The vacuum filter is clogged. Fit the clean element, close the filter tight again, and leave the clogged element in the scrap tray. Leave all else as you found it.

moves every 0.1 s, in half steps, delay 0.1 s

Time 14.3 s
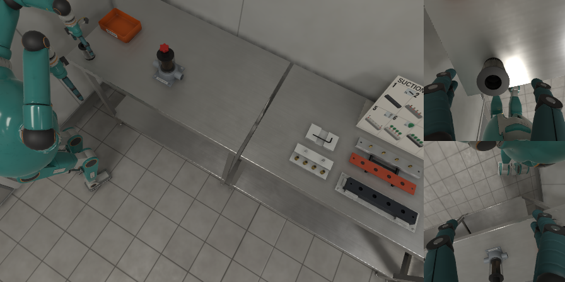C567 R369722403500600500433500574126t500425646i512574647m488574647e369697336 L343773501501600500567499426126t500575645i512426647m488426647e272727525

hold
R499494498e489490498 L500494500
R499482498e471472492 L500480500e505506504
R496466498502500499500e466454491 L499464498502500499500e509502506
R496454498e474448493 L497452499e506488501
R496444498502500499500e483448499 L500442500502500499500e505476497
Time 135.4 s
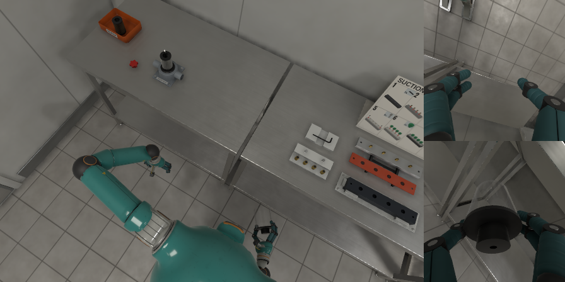C567 R580842280509531595567428517079t500449645i512545647m488544647e601791163 L446831351500600500402500521082t500550645i512451647m488451646e399724318

R454442551513434499500e606470570 L537424502
R467442545513440499500e632448599 L539424501
R480438543513448499500e635428620 L537426502
R488434541513450499500e621414627 L536430501
R494426539514450496500e600402628 L537428502
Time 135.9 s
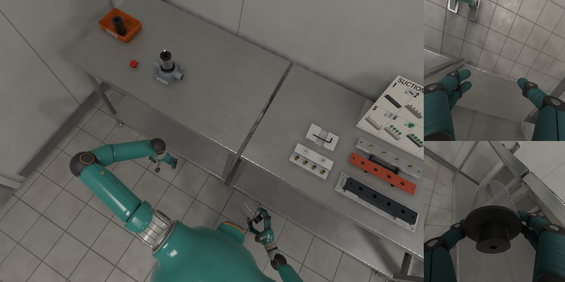C567 R568827292457520588548423541079t500449645i512545647m488544647e632777189 L456811352500600500402500520082t500550645i512451647m488451646e401713318

R499418539516450495500e580396622 L537426502
R504406540516448492500e560388613 L542420502
R509398540517446489500e543386601 L544414503
R513390539517448487500e529382591 L544408503
R514392534517450482500 L544412503
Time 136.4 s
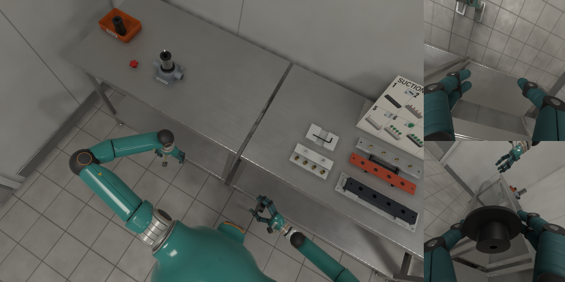C567 R567803300421514560519413546079t500449645i512545647m488544647e647747217 L467788353500600500402500520082t500550645i512451647m488451646e403712319

R517390530518452477500 L544410503
R519388530518454472500 L546410502
R519386530519456467500 L550412501
R521388529520458461500 L555414501e553520554
R524392530520462454500 L557418497e560492550
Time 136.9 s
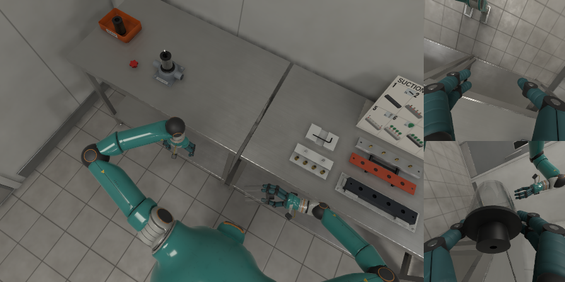C567 R572775307408530526477407529079t500449645i512545647m488544647e646718231 L480764353500600500402500521082t500550645i512451647m488451646e412720331

R525394532522466448500 L562420494e564474545
R527400535521472444500 L566422491e571462540
R531406537520478442500 L568424492502500499500e571454533
R533412541519484441500 L569432489e568450525
R533416545520490438500 L568440488e566448518
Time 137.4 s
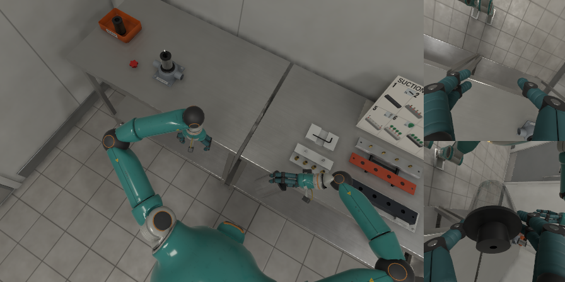C567 R581749316430570513429429500079t500449645i512545647m488544647e636692237 L498742351500600500402500521082t500550645i512451647m488451646e431710341

R536416549521496437500 L555454489e553454509
R537414547521500437500 L540468491e535466504
R535420544519504441500 L521486496e517482501
R531422542518506446500 L506494498
R523436533514506458500
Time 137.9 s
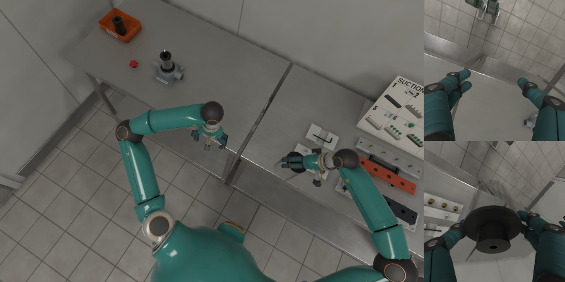C567 R593727329479594528402481490079t500449645i512545647m488544647e621672240 L509733349500600500402500520082t500550645i512451647m488451646e440702343

R517456523510506470500
R510478512506502484500
R503494505503500493500
hold
hold
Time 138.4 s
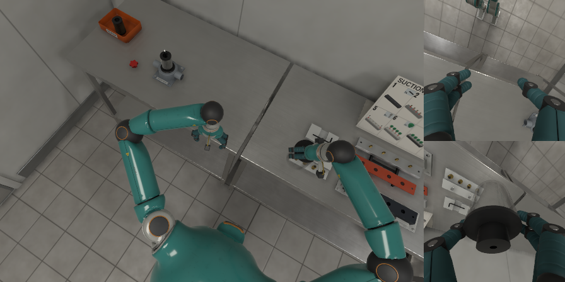C567 R597719334498594534400501492079t500449645i512545647m488544647e616668241 L509733349500600500402500521082t500550645i512451647m488451646e439702343

hold
hold
hold
B500502500
B500503499
B501505499
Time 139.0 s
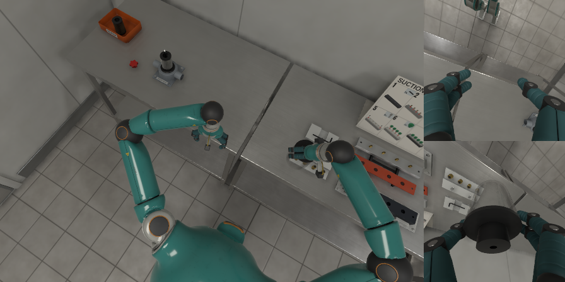C567 R596719334498594534400501493079t500449645i512545647m488544647e615668241 L509733349500600500402500521082t500550645i512451647m488451646e439702343

L498500501 B501507498
B501509498
B501510498
B501512497
B501514496
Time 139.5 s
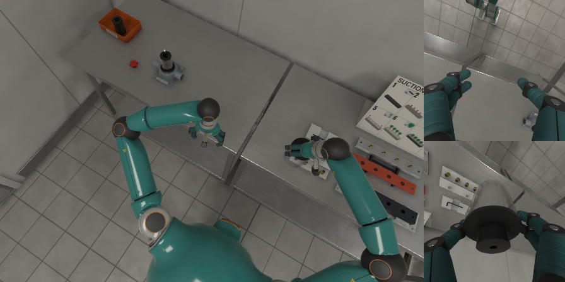C567 R593719336498594534400501493079t500449645i512545647m488544647e611668243 L506733352500600500402500521082t500550645i512451647m488451646e436702347

R500498500 B501516496
B502517496
B502518496
B502520496
B502522495
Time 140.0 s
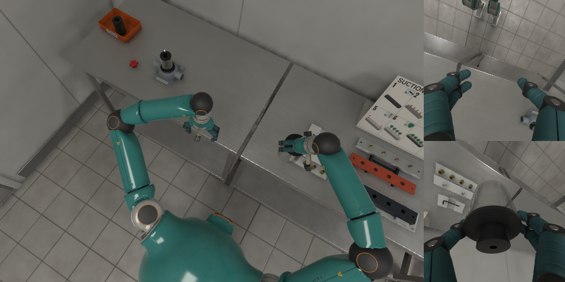C567 R587719341499594534400501495079t500449645i512545647m488544647e604668247 L500733358500600500403500523082t500550645i512451647m488451646e430702354

B503523494
B503525494
B502526494
B502527493
B503529493
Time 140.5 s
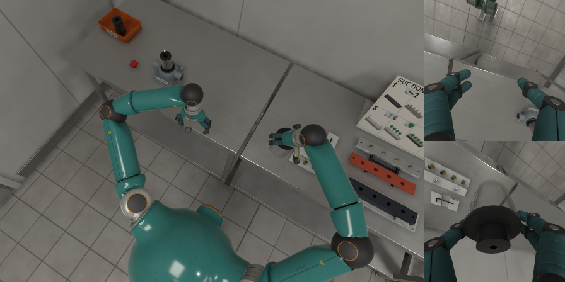C567 R578719347500594534400501497079t500449645i512545647m488544647e593668253 L491733367500600500403500525082t500550645i512451647m488451646e421702364

B503530493
B503531493
B504532493
B504533492
B504534492
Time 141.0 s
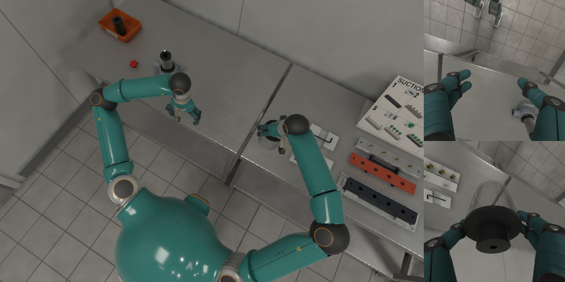C567 R567719356501594535400501500079t500449645i512545647m488544647e579668262 L481733378500600500404500528082t500550645i512451647m488451646e411702377

B503535491
B503536491
B504537491
B504538492
B504538491
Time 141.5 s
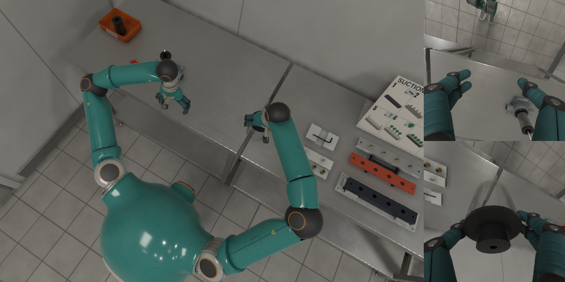C567 R555719366502594535400501504079t500449645i512545647m488544647e564668271 L470733390500600500405500531082t500550645i512451647m488451646e400702392

B504538491
B504539491
B504540491
B504540490
B505540490
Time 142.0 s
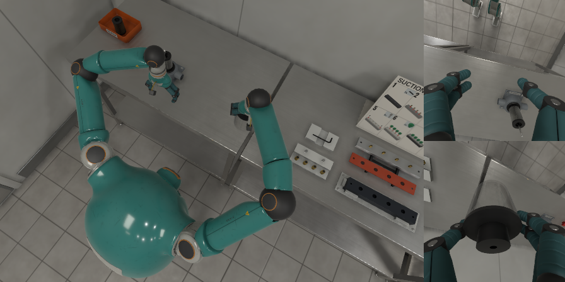C567 R542719377503594534400501507079t500449645i512545647m488544647e548668282 L458733405500600500406500535082t500550645i512451647m488451646e388702409

B505540490
Rt500541493i500466492m500466492 B504540491
B504540491
B504540490
B504540490
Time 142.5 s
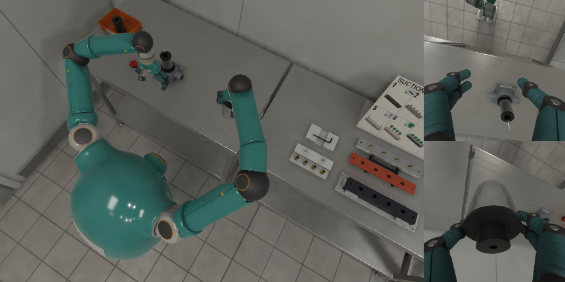C567 R530719389504594534401501511079t500449645i512545647m488544647e532668294 L447733420500600500408500538082t500550645i512451647m488451646e377702427

B504540491
B504540491
B504539491
B504538491
B504538491
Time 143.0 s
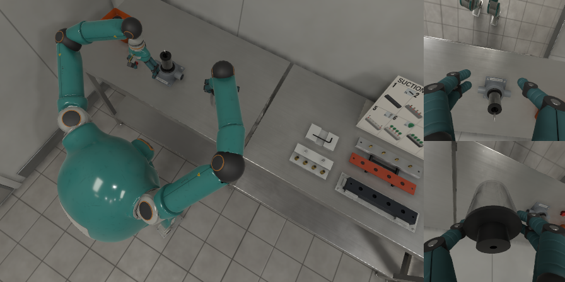C567 R518719402506594534401501514079t500449645i512545647m488544647e517668307 L436733435500600500409500541082t500550645i512451647m488451646e366702444

B504538491
B504537491
B504536491
B504535492
B504534492
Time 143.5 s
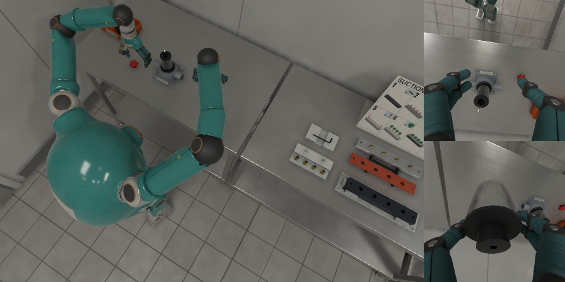C567 R507719413507594534402501518079t500449645i512545647m488544647e503668319 L426733450500600500410500544082t500550645i512451647m488451646e357702461

B503533492
B503532492
B503531493
B503530493
B503529493
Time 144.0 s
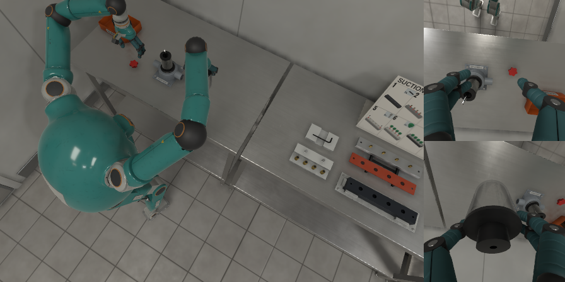C567 R498719424508594534402501521079t500449645i512545647m488544647e491668329 L419733463500600500412500547082t500550645i512451647m488451646e350702476

B503528493
B503526494
B503525494
B502523494
B502522495
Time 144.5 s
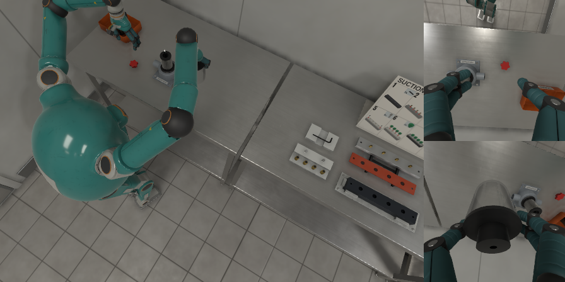C567 R492719433508594533403501523079t500449645i512545647m488544647e482668338 L413733474500600500413500549082t500550645i512451647m488451646e344702488

B502520496
B502519496
B502517496
B501515496
B501514496
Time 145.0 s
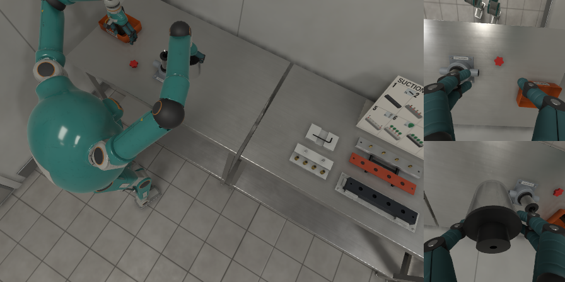C567 R487719439509594533403501524079t500449645i512545647m488544647e476668345 L408733481500600500414500550082t500550645i512451647m488451646e340702497

B501512497
B501510498
B501509498
B501507498
B501505499
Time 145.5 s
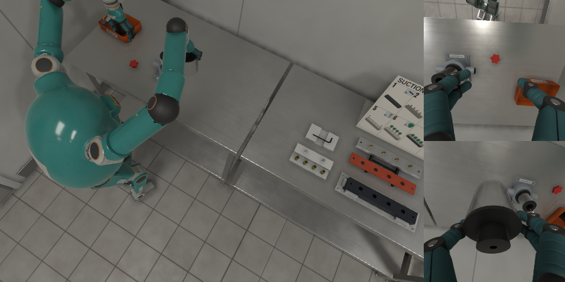C567 R484719442509594533403501525079t500449645i512545647m488544647e472668348 L406733485500600500414500551082t500550645i512451647m488451646e338702502

B500504499
hold
hold
hold
hold
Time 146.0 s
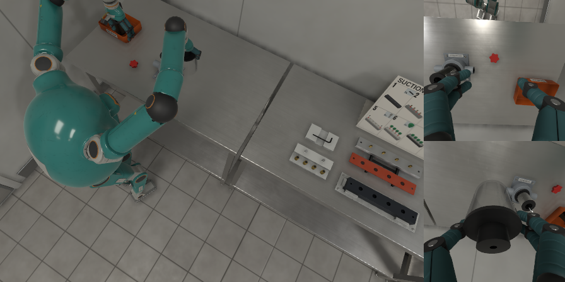C567 R484719443509594533403501526079t500449645i512545647m488544647e471668349 L406733486500600500414500551082t500550645i512451647m488451646e338702503

hold
hold
R489500512 L500516500500502500500e493500500
R477502527 L500534500500504500500e485494498
R463504542 L498556501500506500500e479492497
R452506554501502502500 L498574501500506500500e482508502
